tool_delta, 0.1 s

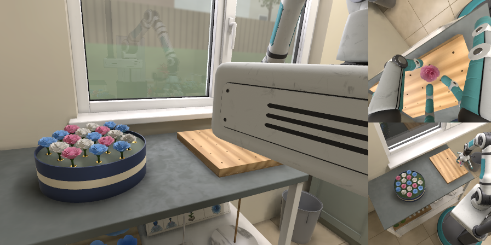R 303 261 786, -3 100 3, -89 -2 -45, 56, tips 0 -36 146, 112 -36 129, 21 29 146, -21 29 146, -113 -37 129. Base. Camera 347, 1 28 96, 100 -3 0

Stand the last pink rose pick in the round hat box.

R500500500500500500491t500506500i500500500m496495500r504495500l500500500
